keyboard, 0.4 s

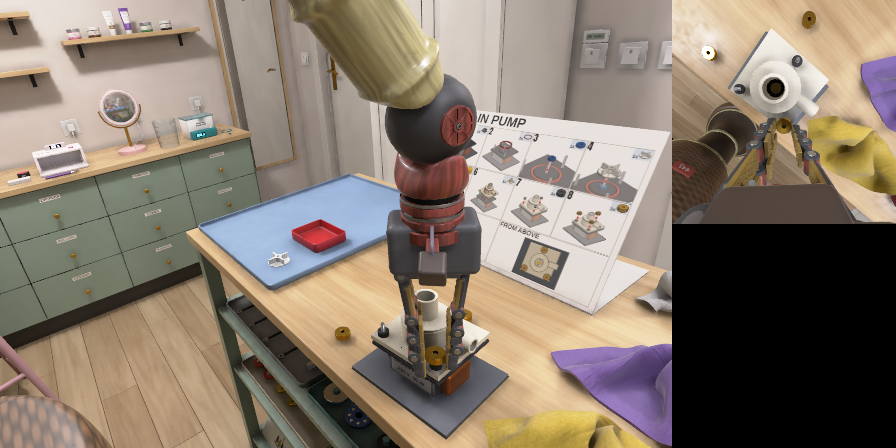R 80 367 404, 1 100 0, 99 -1 -15, 24. Camera 466, -4 42 91, 99 11 0

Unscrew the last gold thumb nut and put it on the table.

> d8 w3 q51 x8
